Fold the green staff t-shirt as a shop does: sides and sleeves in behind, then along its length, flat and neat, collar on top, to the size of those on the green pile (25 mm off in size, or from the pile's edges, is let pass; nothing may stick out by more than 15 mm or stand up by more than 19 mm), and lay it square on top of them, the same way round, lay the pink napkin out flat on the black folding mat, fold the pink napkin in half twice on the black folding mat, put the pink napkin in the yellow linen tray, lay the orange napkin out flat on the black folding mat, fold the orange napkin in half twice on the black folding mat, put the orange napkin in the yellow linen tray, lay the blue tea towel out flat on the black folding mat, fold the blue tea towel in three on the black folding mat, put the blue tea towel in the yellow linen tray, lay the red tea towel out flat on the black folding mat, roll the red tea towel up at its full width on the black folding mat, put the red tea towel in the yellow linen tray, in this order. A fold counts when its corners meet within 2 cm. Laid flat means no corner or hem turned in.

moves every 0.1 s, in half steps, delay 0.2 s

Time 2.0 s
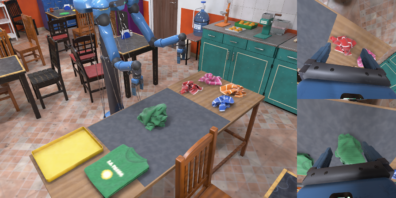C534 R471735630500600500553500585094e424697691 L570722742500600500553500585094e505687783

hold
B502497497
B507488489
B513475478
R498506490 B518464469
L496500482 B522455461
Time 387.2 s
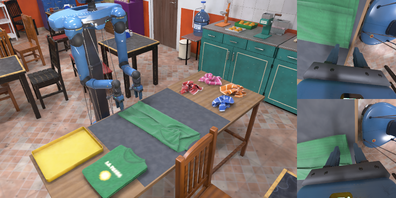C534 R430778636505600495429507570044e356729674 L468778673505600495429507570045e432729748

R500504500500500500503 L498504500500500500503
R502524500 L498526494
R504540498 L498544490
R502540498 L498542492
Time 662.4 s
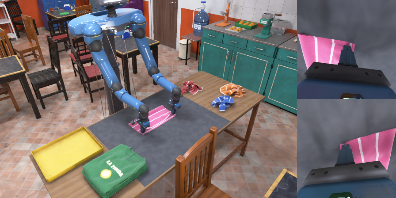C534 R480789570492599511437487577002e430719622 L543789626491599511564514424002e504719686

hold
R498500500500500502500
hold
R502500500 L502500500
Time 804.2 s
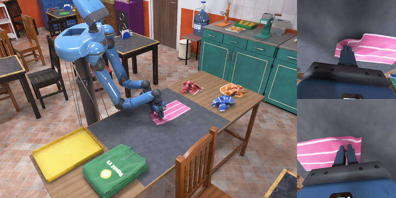C534 R517780603516599502421514440012e435752616 L499779625521595478580496560002e435746695

R492526494502500506500 L492532494504500502500
R494526494502500506500 L492530494504500500500
R492522494500500506500 L492524496506500500500
R492512494500500506515 L494516498
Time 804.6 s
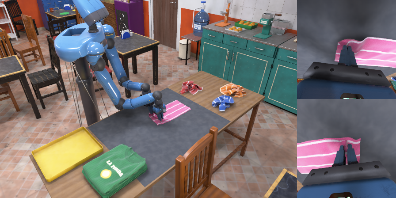C534 R515784602511599503421510440012e435752615 L498784623520596482580495560002e435745694

R492506494500500504508 L496508498502500502500
R492500494500500500518 L498502500
R492500492
R492498492500500500525
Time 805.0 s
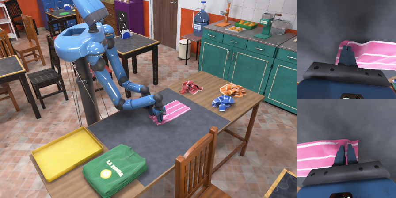C534 R514788601506600503420507440012e435752615 L496788623520597485580493560002e435745693

R490496494
R490496494500500500528
R492494494
R492492496500500500533
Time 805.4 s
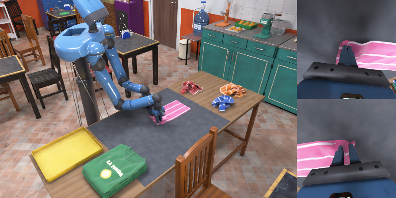C534 R512787599507600503420507440020e433753615 L496788623519597485580493560002e435745693

R494492496
R494490496
R496488498498500500500
R498486500
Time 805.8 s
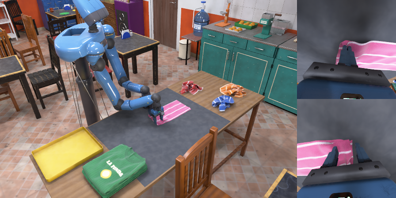C534 R510786598507600503420507440054e432753614 L496788623519597485580493560002e435745693

R500488500498500500500
R500490500498500498500
hold
hold
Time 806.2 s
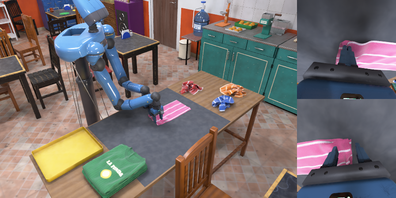C534 R510783598507600502420507440054e433753614 L496788623520597485580493560002e435745693

hold
R494506508498500504500 L500498500494500494500
R488514518498500508503 L500496500486500488500
R484522522498500508500 L498496502484502488500
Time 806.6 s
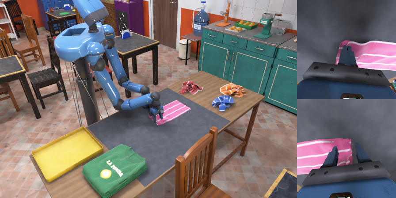C534 R510783598508600501420507440054e432753615 L496788623520597485580493560002e435745693

R484524522498500506500 L498496500484502488500
R490520514498500504500 L500498500
R498514504498500502495
R500512500500500500500
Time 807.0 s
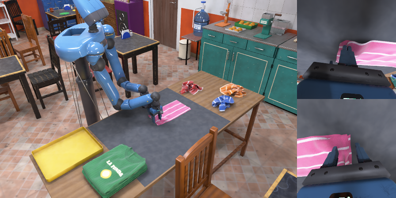C534 R507787602502600500420502440057e431754616 L496788623528593474580493560002e430749698

R500510500
R500508500500500500505
R500506502
R500504502
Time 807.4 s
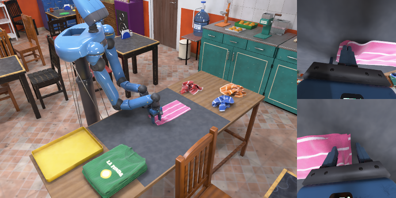C534 R506790603502600499420501440052e430754617 L496788623528592473580493560002e430749699

R498504500
hold
hold
R500504500500500500495
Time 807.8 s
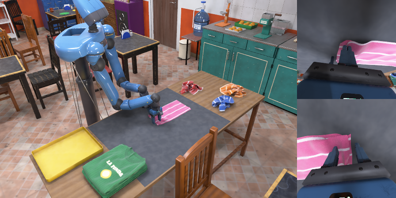C534 R506791603502600499420501440052e430754617 L496788623529592473580493560002e430749699

hold
hold
R498504500500500502505
hold
hold
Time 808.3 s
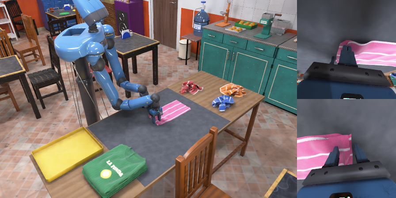C534 R507791603503600500420502440047e429754617 L496788623528592473580493560002e430749699

R498504500498500502494
R500504500
R502504502500500502493
R502504504
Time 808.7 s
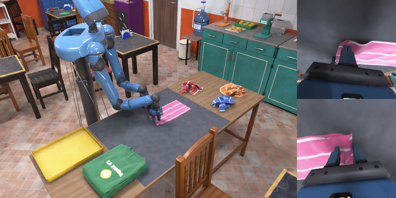C534 R507791603502600499420501440041e430754617 L496788623528592473580493560002e430749699

R504504504500500500495
R504504504
R504504504498500502495
R504502504
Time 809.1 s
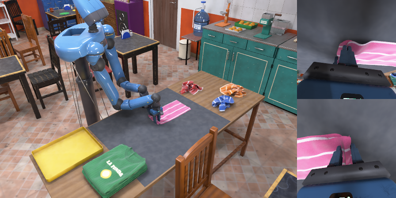C534 R507791604502600500420501440029e430754617 L496788623528592473580493560002e430749699

R504502502500500500495
R506504502
R504504504500500500495
R504504504
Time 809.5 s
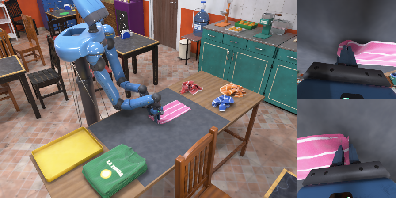C534 R508791604502600499420501440019e431754617 L496788623528592473580493560002e430749699

R504504504498498502495
R506504504
R506504504500500500495
R506504506
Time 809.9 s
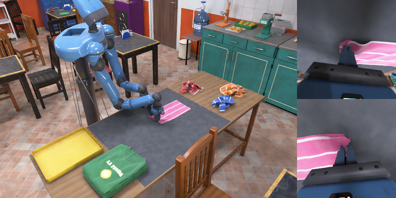C534 R509791605501600499420500440009e432753617 L496788623529592473580493560002e430749699

hold
R502504502
hold
hold
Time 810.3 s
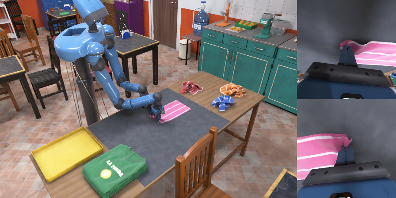C534 R510791606502600499420501440004e433753617 L496788623529592473580493560002e430749699

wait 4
L502500500
hold
hold
hold
R502500502502500498500 L502498500498500500500
R504492502502500494500 L504494502
R506482502502500490500 L504486504498500500500
R506474504504500490500 L506478504
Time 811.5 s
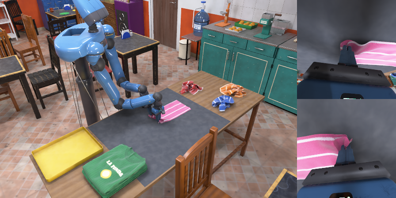C534 R510791606502600499420501440004e433753617 L496787623528592473580493560002e430749699

R508470504504500492500 L508472504498500500500
R510466502504500492500 L510470506
R510466504504500492500 L510470508
R510466508504500492500 L512470508498500500500
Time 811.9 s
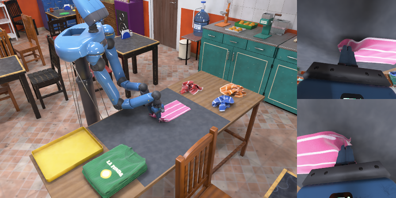C534 R512786607509600502420508440004e432753617 L498783624529592472580494560002e431749699

R518464514502500492500 L520466516
R528460520500500490500 L528462524
R538458529498502490500 L535462533
R543458535498502492500 L541462535498500500500
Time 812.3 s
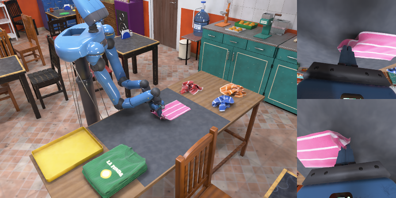C534 R515778608515599504421515440004e434753617 L501776626529591470580495560002e433748699

R540466531500500492500 L536468531498500498500
R528478522500500492500 L526478522
R514488510 L512488510
hold
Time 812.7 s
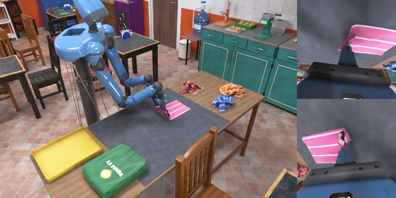C534 R524769615522598503422519441004e440750619 L509768633529591469580495560002e438747700

R500498500
L500500500
hold
R500500500
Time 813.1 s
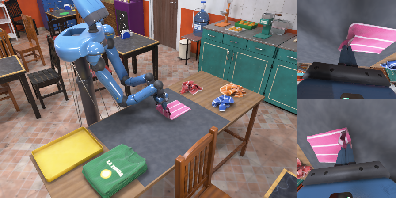C534 R525768616523597503422521441004e442749619 L511767634529591470580494560002e439746700

R506498504 L506498504
R514496514 L514496512
R530496526 L530494524498500502500
R545496537 L545490539
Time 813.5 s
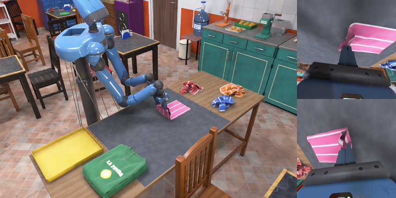C534 R526768617523597503422521441004e442749619 L512767635529591470580494560002e439746700

R553494545 L555490547
R553494547 L557496549
R549496545502500498500 L553498545500500504500
R545500539504500498500 L545500541500500508500
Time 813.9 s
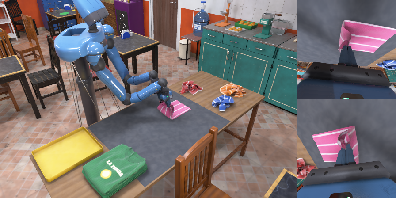C534 R535767624523597503422520441004e449745622 L521765642529591469580496560002e444745702

R541504537506500498500 L541504537502500510500
R539508535506500498500 L541510535502500512500
R541510535506498498500 L543512535502500512500
R543512537506498498500 L545512537502500510500
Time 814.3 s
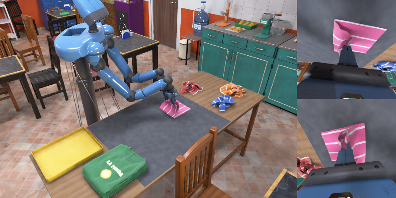C534 R545767633524597505422522442004e457739626 L532766651524592469580500560002e452741704

R547518539506498498500 L547518539502500512500
R551528541508498498500 L553528543502502514500
R551534541510498498500 L551536541502502516500
R547538539510498498500 L545540539502500518500
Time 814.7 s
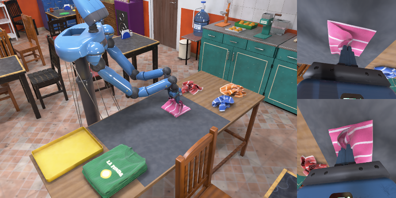C534 R555770641524597510423525442004e464733628 L542769659515594470580507560002e462734706

R538536531 L535536533502500514500
R526532522 L526530524
R516528516502500498500 L518528518
R512524512 L514526514
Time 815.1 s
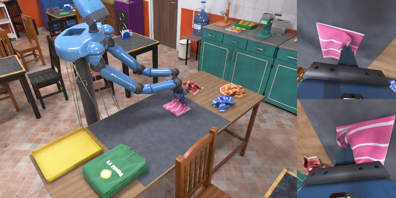C534 R566779649524596516424529442004e472725631 L552777667502596471579516559002e474722708

R510520508 L512520512
R508514506 L510516510
R504508502 L506510506
R502502500
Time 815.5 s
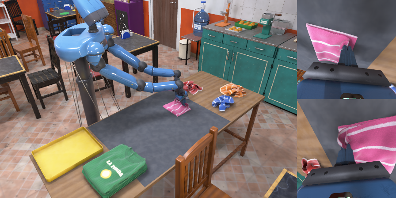C534 R569785652525595517424530443004e476719632 L556783671502596471579516559002e478717709

hold
hold
hold
R494484494498500500500 L496486496502500498500
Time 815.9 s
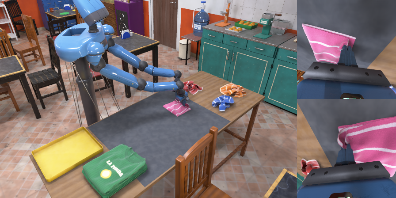C534 R570786653525595517424530443004e477718632 L557785671502596471579516559002e479715709

R488468490496500502500 L490470492502500494500
R480452484496502502500 L480450488502500492500
R472438478496502500500 L472436484502500494500
R468436475496500500500 L466434481500500494500
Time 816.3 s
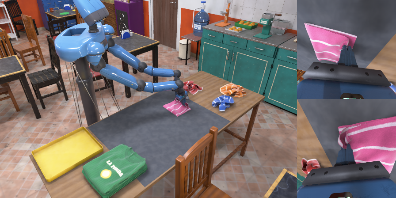C534 R569783652524596515424529442004e475721632 L556781670505596472579513560002e476719709

R468442477496500502500 L464442479500500494500
R468448475494500502500 L466450479502500494500
R468454473494500502500 L468454477500498494500
R466460471496502502500 L468460473498498492500
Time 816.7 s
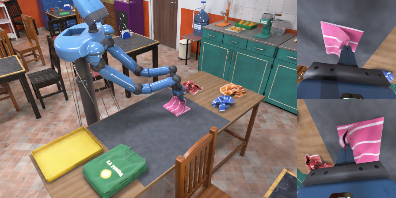C534 R562769647524596512423527442004e470727630 L549768666510596472580509560002e469728708

R464466469496502502500 L466464473500500492500
R465474467496500502500 L464470473500500494500
R464482469496500502500 L466478473498500492500
R464492469496500500500 L466490473500500494500
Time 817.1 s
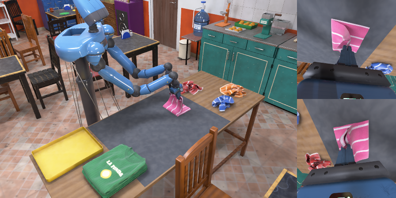C534 R555760641524597509422524442004e466732629 L542759661516595472580504560002e464732705

R463498467496500500500 L464496471500500496500
R463500465 L464500471500500496500
R465500467498500502500 L466502473500500494500
R470500474496500502500 L474502482502500494500
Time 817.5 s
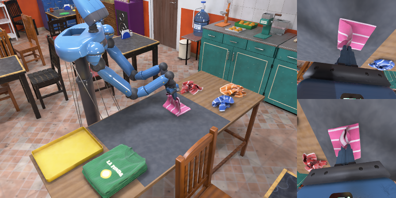C534 R546758635524597506422523441004e461736626 L534756655521594472580500560002e458736703

R480502482 L484500488502500496500
R496508494 L496504500
R510512504500500500500 L508510510500500502500
R522516514 L520516516500500504500
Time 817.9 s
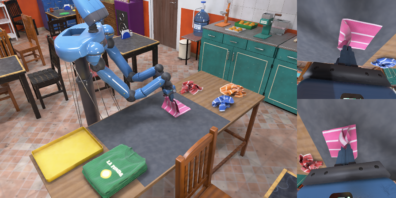C534 R540758630523597505422521441004e457740624 L529756650525593472580497560002e453739702

R530520518502500498500 L528522522502500506500
R532526521 L532528527
R536530521502500500500 L534530527500498504500
R542538525502500500500 L535536533500498508500
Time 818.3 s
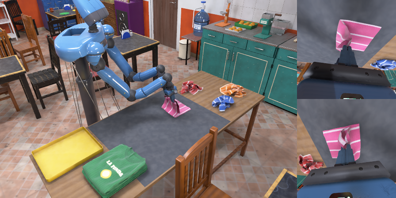C534 R544761632523597506422522441004e458739625 L532759652522594472580499560002e455738703

R544544531504500500500 L539544537502500514500
R544548531504498498500 L541552539502500516500
R542550529504498498500 L537552535502500514500
R536546525506500500500 L532546531500500512500
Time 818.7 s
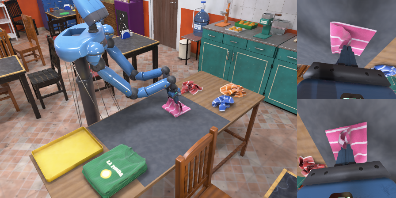C534 R552769638522597508422523442004e462735627 L540768658516595473580504560002e460735705

R528540520506500500500 L528540528500500508500
R522536518504498498500 L522536524502500508500
R518530514504498498500 L518532522502498508500
R516524510 L516526518500498506500
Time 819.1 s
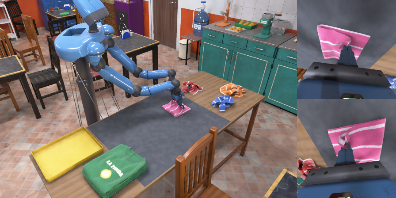C534 R560780644521597512422525442004e467730629 L547778664507596472580511559002e468729707

R514520506 L512522514
R510516504 L508516510500500502500
R506510502 L504512508500500502500
R504504500 L502506508
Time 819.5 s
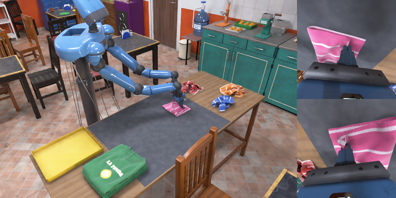C534 R563786647522597515423526442004e470726630 L551784667503596472579515560002e472724708

hold
hold
hold
R496486494498500500500 L496488500500500498500
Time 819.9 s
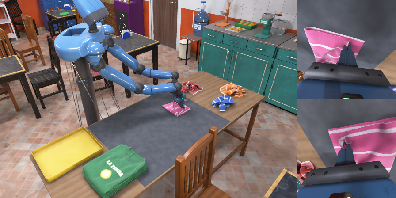C534 R564787648522596515423526442004e471725630 L551785668503596471579515559002e474723708

R490468488496500500500 L490470494500500494500
R480448482496502500500 L482452488502498492500
R472434478496502500500 L476440484502498492500
R468434473496500500500 L472436480500498494500
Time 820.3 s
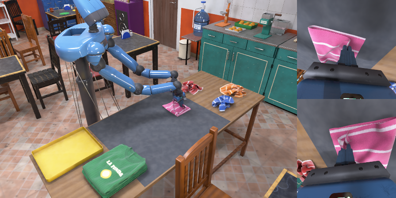C534 R562783647522597513423525442004e470727630 L550781666506596471580513559002e471726708

R468440471496500500500 L470438478500500494500
R468448471496500500500 L470448478502500492500
R466456471494500500500 L468456477500500492500
R462460469494502500500 L464460473500500492500
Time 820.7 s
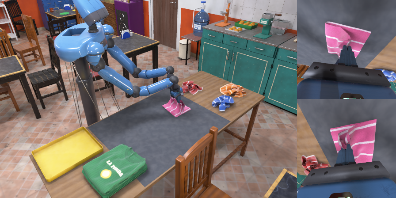C534 R555769641523597510423525442004e465732628 L544767661512595471580508560002e465731707

R459464467494502502500 L460462471500498492500
R457472465494500502500 L458470469500498492500
R459482465494500500500 L458480469500500490500
R461494465 L458494469500500492500
